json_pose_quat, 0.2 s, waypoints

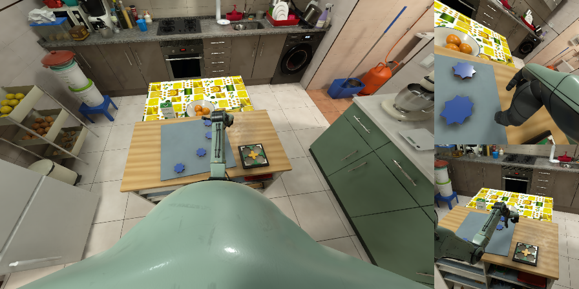R 728 -59 85, 1 -1 -100, 90 -44 2, 43, tips 20 14 148, 20 98 150, 8 52 89, -13 49 79. Camera 100 -2 847, 54 -1 -84, -2 -100 0
{"arm": {"position": [0.728, -0.059, 0.085], "rotation": [0.009, 0.849, 0.528, 0.003], "gripper": 0.043, "thumb": [0.020, 0.014, 0.148], "index": [0.020, 0.098, 0.150], "middle": [0.008, 0.052, 0.089], "ring": [-0.013, 0.049, 0.079]}}

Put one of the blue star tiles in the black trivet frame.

{"arm": {"position": [0.765, -0.022, 0.086], "rotation": [0.007, 0.837, 0.547, 0.004], "thumb": [0.020, 0.013, 0.148], "ring": [-0.013, 0.048, 0.079]}}
